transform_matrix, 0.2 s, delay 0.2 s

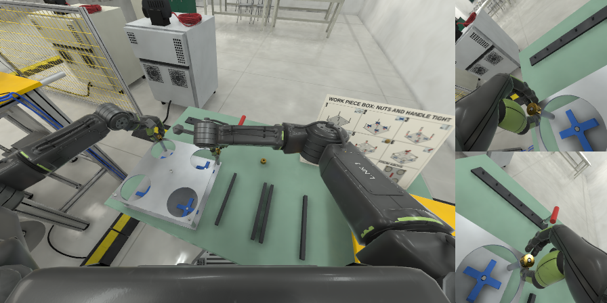R 488 44 106, 0 1 -100, 96 -29 0, 29, tips 15 24 124, 24 69 125, 6 69 125, -10 40 65, -21 39 59. L 564 305 105, 2 -1 -100, -98 22 -2, 19, tips 14 -30 124, 24 -63 126, 6 -66 125, -10 -40 66, -22 -39 59. Base. Head 0 52. Camera 99 2 591, 62 0 -79, 0 -100 0
right matrix: 0.291 0.957 -0.001 0.488 0.957 -0.291 0.008 0.044 0.008 -0.003 -1.000 0.106; gripper: 0.029; thumb: 0.015 0.024 0.124; index: 0.024 0.069 0.125; middle: 0.006 0.069 0.125; ring: -0.010 0.040 0.065; little: -0.021 0.039 0.059
left matrix: -0.219 -0.976 0.018 0.564 -0.976 0.219 -0.007 0.305 0.003 -0.019 -1.000 0.105; gripper: 0.019; thumb: 0.014 -0.030 0.124; index: 0.024 -0.063 0.126; middle: 0.006 -0.066 0.125; ring: -0.010 -0.040 0.066; little: -0.022 -0.039 0.059
base: 0.000 0.000 0.000
head: -0.001 0.902

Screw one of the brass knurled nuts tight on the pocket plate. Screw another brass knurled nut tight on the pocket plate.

right matrix: 0.290 0.957 -0.001 0.488 0.957 -0.290 0.009 0.044 0.009 -0.003 -1.000 0.106; middle: 0.006 0.068 0.125
left matrix: -0.593 -0.805 0.012 0.564 -0.805 0.593 -0.007 0.306 -0.001 -0.013 -1.000 0.105; gripper: 0.000; thumb: 0.018 -0.053 0.116; index: 0.022 -0.052 0.122; middle: 0.005 -0.053 0.121; ring: -0.010 -0.040 0.062; little: -0.021 -0.039 0.056
